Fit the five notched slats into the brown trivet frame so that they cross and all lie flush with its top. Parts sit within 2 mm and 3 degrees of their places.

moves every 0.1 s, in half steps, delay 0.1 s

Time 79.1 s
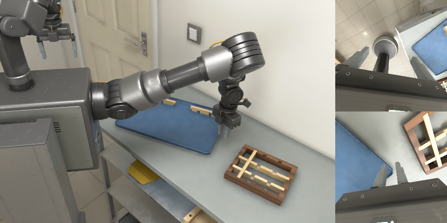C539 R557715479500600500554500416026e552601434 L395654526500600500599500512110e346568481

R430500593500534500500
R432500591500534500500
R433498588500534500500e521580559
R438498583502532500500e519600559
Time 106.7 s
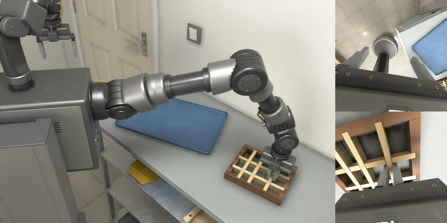C539 R600731435500600500582500443012e556613431 L395654526500600500599500512110e346568481

hold
hold
hold
R500484500
R498468500
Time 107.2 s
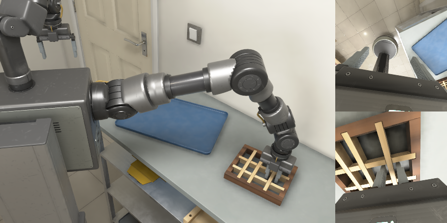C539 R600731435500600500582500443026e556613431 L395654526500600500599500512110e346568481

R498450498
R497440497502500500540
R497434497502500500540
R495434497500500502540
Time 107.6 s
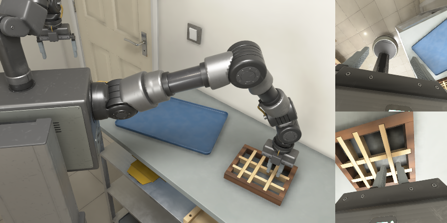C539 R600721434501600500582500443026e554606430 L395654526500600500599500512110e346568481

R487438499500500502540
R481442498500500500540
R473442500500500500540
R467442501500500500538
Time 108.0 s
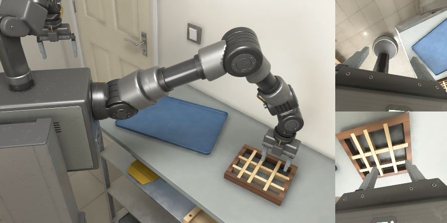C539 R597709434500600500582500443079e549596428 L395654526500600500599500512110e346568481

R466442501
R465446499
R471456500
R480470500
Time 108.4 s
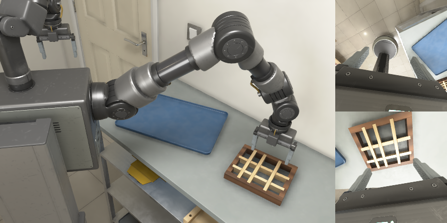C539 R591698434501600501582500443109e542585427 L395654526500600500599500512110e346568481

R490484500
hold
hold
hold
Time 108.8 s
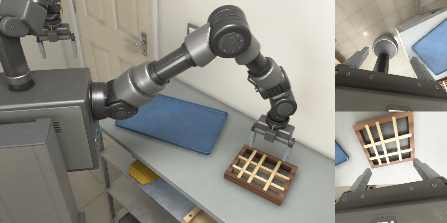C539 R589695434500600501582500443109e539581427 L395654526500600500599500512110e346568481

R500500500
hold
hold
hold
